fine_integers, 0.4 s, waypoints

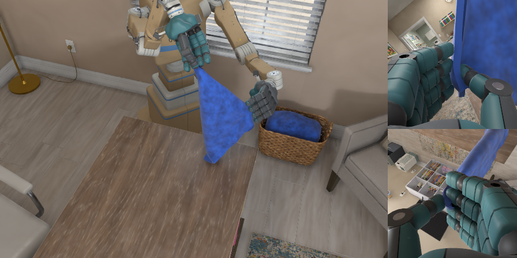R 728 -231 1301, 66 10 -75, -63 61 -47, 0, tips 0 -24 177, 43 0 182, 14 0 182, -14 0 182, -43 0 182. L 851 -30 1062, 54 -84 10, -66 -49 -57, 1, tips 0 19 181, 43 -8 184, 14 -8 184, -14 -8 184, -43 -8 184. Camera 1728 -751 2145, -61 31 -73, 45 89 0
72780,-23130,130092,-11098,21697,-2901,0,0,-2397,17715,4273,15,18228,1424,23,18232,-1424,11,18226,-4273,10,18226,85137,-2958,106245,13439,-13995,20962,88,0,1861,18102,4273,-806,18393,1424,-809,18394,-1425,-809,18394,-4273,-803,18391

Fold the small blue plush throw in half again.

72717,-23267,130491,-10808,21799,-2907,0,0,-1023,17166,4273,-668,17867,1424,-542,17872,-1424,-669,17867,-4273,-670,17866,85128,-2970,105640,13742,-13934,20860,0,0,892,17746,4273,-341,18202,1424,-397,18204,-1424,-345,18203,-4273,-389,18200
